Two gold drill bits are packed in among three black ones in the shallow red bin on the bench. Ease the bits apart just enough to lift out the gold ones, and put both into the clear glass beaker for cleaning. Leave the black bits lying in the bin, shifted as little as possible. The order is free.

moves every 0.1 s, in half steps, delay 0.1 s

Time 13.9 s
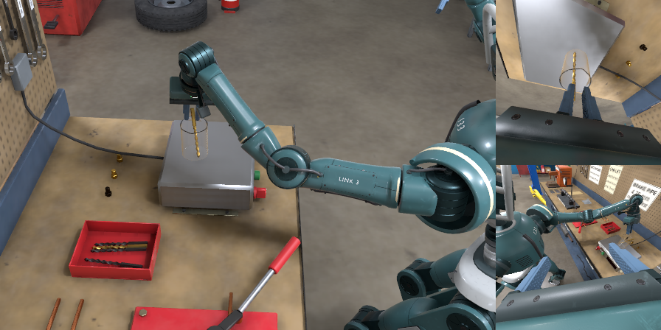C541 R607631555456547424410472535110e678664596 L474693517489594533401491492016e531682459

L476496437477530515500
L477500440477530515500
L475508439479530515500
L475510441479530517500
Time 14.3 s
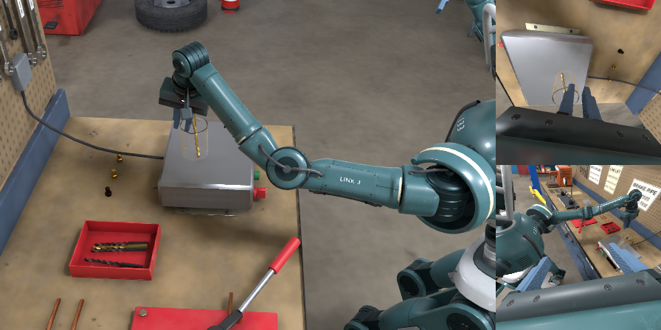C541 R607631556456547423410472535110e678664596 L470692504484596521403481516016e530679454

L475512443479528517500
L475514443479528515500
L475518443479530515500
L474522445477530515500
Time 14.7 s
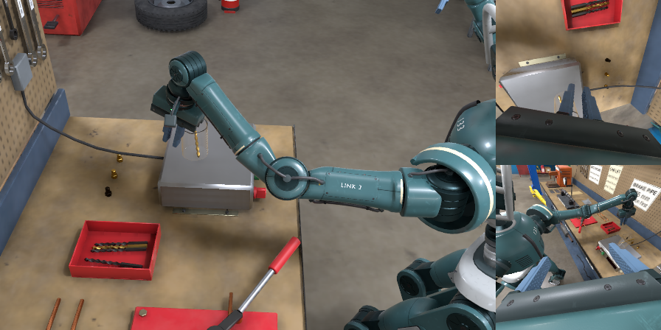C541 R607631556456547423410472535110e678664596 L464695492476597511412474539016e529680447

L474522447479530515500
L476524448479530515500
L476526448479530515500
L476530450479530515500
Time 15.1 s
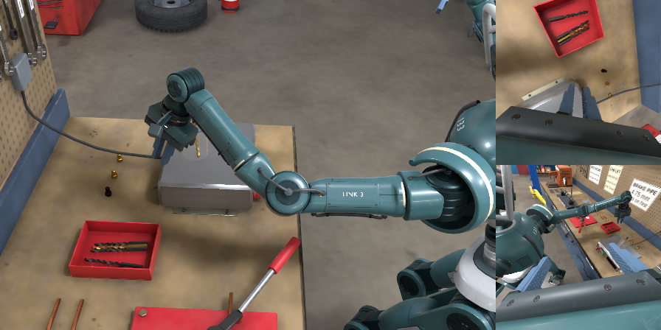C541 R607631556456547423410472535110e678664596 L459699480467595503426473561016e529683438

L477532452479530515500
L477534454479528515500
L479536456479528515500
L480538458479530517500
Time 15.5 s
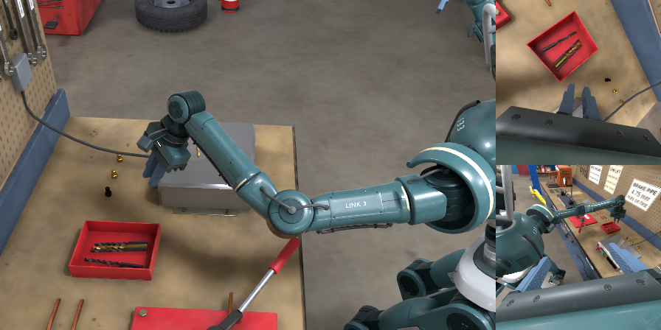C541 R607631555456547424410472535110e678664596 L454706470457590497444476579016e530687428

L482542461479530515500
L482546463479530515500
L483550467479530515500
L486552471479530515500
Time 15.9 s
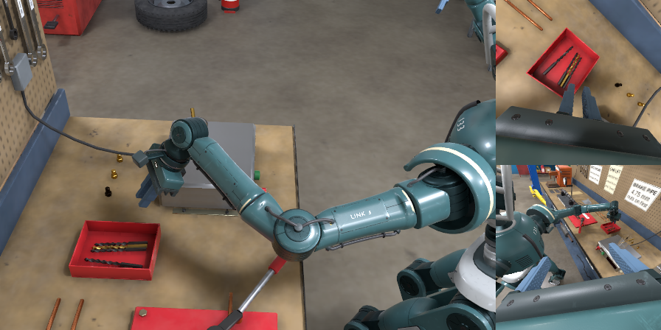C541 R607631555456547423410472535110e678664596 L450715462446584494465484592016e533690417

L490554476479530515500
L491558482481528515500
L494556489486522512500
L497550493491514507500
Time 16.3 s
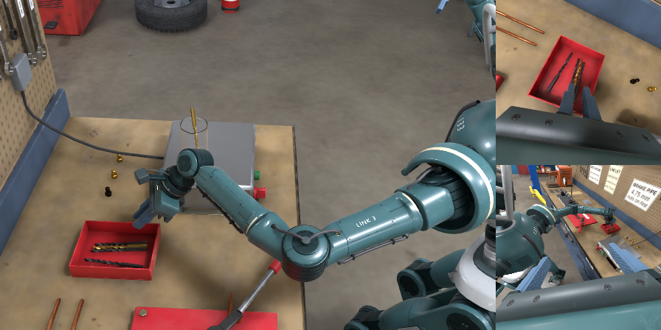C541 R607631555456547423410472535110e678664596 L447726456436577494486496599016e537692408

L498528498495508503500
L500510500
hold
hold
